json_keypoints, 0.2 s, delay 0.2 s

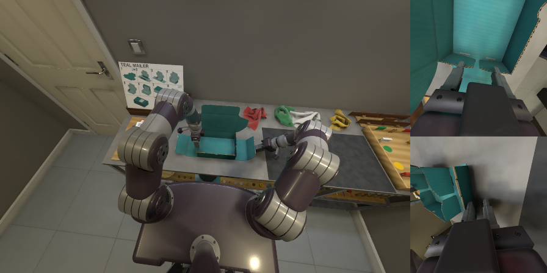R 455 -274 39, 7 61 -79, 7 -79 -61, 23. L 456 98 83, 2 -5 -100, -100 -2 -2, 65. Base. Head 6 58. Camera 6 4 858, 53 6 -85, 10 -99 0
{"right": {"points": [446.4, -348.1, 133.8, 453.3, -257.3, 52.6, 456.4, -291.3, 26.3]}, "left": {"points": [453.9, 104.4, 203.2, 413.5, 97.6, 82.7, 498.4, 99.3, 84.1]}, "base": [0.0, 0.0, 0.000], "head": [0.104, 1.011]}

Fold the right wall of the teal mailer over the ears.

{"right": {"points": [446.0, -307.9, 126.8, 449.2, -196.6, 67.9, 454.5, -251.4, 14.5]}, "left": {"points": [456.8, 105.0, 192.9, 414.1, 97.9, 72.9, 500.6, 99.4, 73.2]}, "base": [0.0, 0.1, 0.000]}
